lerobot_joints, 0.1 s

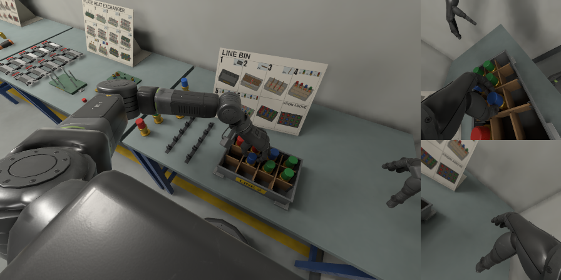R joints 63 79 -72 123 -127 60 -129, 425 -332 1025, 0 0 -100, 100 1 0, 96, tips 15 -12 123, 21 106 124, 4 106 125, -13 107 122, -28 104 102. L joints 62 40 -82 108 78 -51 -17, 382 35 940, -1 -2 -100, -17 99 -2, 30, tips 15 -25 124, 23 -71 125, 5 -70 125, -10 -43 56, -22 -42 51. Torso joints 395. Base. Head 28 56. Camera 54 32 1475, 49 26 -83, 47 -88 0
{"right_j1.pos": 63.4, "right_j2.pos": 78.6, "right_j3.pos": -71.7, "right_j4.pos": 122.6, "right_j5.pos": -126.5, "right_j6.pos": 60.4, "right_j7.pos": -128.5, "right_grip.pos": 100, "right_thumb_x.pos": 15.0, "right_thumb_y.pos": -12.0, "right_thumb_z.pos": 123.1, "right_index_x.pos": 21.1, "right_index_y.pos": 105.7, "right_index_z.pos": 124.2, "right_middle_x.pos": 4.0, "right_middle_y.pos": 106.2, "right_middle_z.pos": 125.3, "right_ring_x.pos": -12.5, "right_ring_y.pos": 106.7, "right_ring_z.pos": 121.6, "right_little_x.pos": -28.2, "right_little_y.pos": 104.4, "right_little_z.pos": 102.2, "left_j1.pos": 62.3, "left_j2.pos": 39.6, "left_j3.pos": -81.7, "left_j4.pos": 107.8, "left_j5.pos": 78.0, "left_j6.pos": -50.5, "left_j7.pos": -16.9, "left_grip.pos": 32, "left_thumb_x.pos": 14.6, "left_thumb_y.pos": -25.2, "left_thumb_z.pos": 124.2, "left_index_x.pos": 23.5, "left_index_y.pos": -70.8, "left_index_z.pos": 125.2, "left_middle_x.pos": 5.4, "left_middle_y.pos": -70.3, "left_middle_z.pos": 124.9, "left_ring_x.pos": -10.3, "left_ring_y.pos": -43.1, "left_ring_z.pos": 56.1, "left_little_x.pos": -21.9, "left_little_y.pos": -41.9, "left_little_z.pos": 50.9, "t1.pos": 395.0, "forward.pos": 0.0, "left.pos": 0.0, "turn_left.pos": 0.0, "pan.pos": 28.0, "tilt.pos": 55.9}

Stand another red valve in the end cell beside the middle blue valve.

{"right_j1.pos": 63.3, "right_j2.pos": 78.5, "right_j3.pos": -71.8, "right_j4.pos": 122.6, "right_j5.pos": -126.8, "right_j6.pos": 60.3, "right_j7.pos": -128.4, "right_grip.pos": 100, "right_thumb_x.pos": 14.9, "right_thumb_y.pos": -11.9, "right_thumb_z.pos": 123.1, "right_index_x.pos": 21.1, "right_index_y.pos": 105.6, "right_index_z.pos": 124.2, "right_middle_x.pos": 3.9, "right_middle_y.pos": 106.2, "right_middle_z.pos": 125.3, "right_ring_x.pos": -12.6, "right_ring_y.pos": 106.7, "right_ring_z.pos": 121.6, "right_little_x.pos": -28.2, "right_little_y.pos": 104.3, "right_little_z.pos": 102.2, "left_j1.pos": 64.4, "left_j2.pos": 43.0, "left_j3.pos": -79.8, "left_j4.pos": 108.7, "left_j5.pos": 86.0, "left_j6.pos": -52.7, "left_j7.pos": -20.9, "left_grip.pos": 43, "left_thumb_x.pos": 14.7, "left_thumb_y.pos": -18.7, "left_thumb_z.pos": 124.3, "left_index_x.pos": 23.4, "left_index_y.pos": -76.1, "left_index_z.pos": 125.2, "left_middle_x.pos": 6.4, "left_middle_y.pos": -74.3, "left_middle_z.pos": 124.9, "left_ring_x.pos": -10.3, "left_ring_y.pos": -40.1, "left_ring_z.pos": 60.1, "left_little_x.pos": -21.9, "left_little_y.pos": -40.9, "left_little_z.pos": 53.9, "t1.pos": 396.5, "forward.pos": 0.1, "left.pos": 0.0, "turn_left.pos": 0.0, "pan.pos": 28.0, "tilt.pos": 55.9}
